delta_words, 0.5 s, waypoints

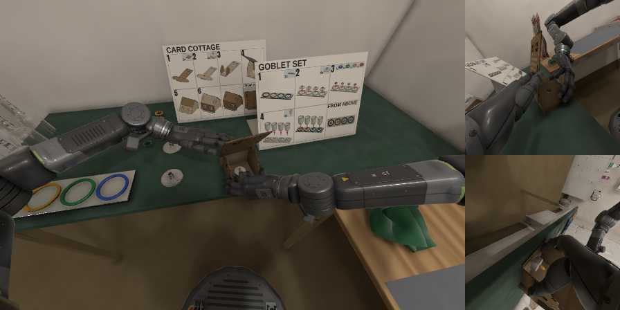R 42 444 284, -24 43 87, -89 26 -38, 92, tips 14 -4 125, 21 87 126, 4 120 123, -12 106 122, -21 39 60. L -88 403 316, 40 89 -21, -92 38 -11, 31, tips 56 -103 75, 31 -146 94, 4 -153 102, -18 -144 98, -40 -122 87. Base. Head 3 40. Camera 473, -1 77 64, 100 1 0

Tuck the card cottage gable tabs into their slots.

R down 6 tipright 2 open 4t500501499i506511499m500499501r500499500l500500500 L left 2 up 4 away 6 tipaway 0 close 1t500499500i501500500m500500500r500500500l500499498 B500500500
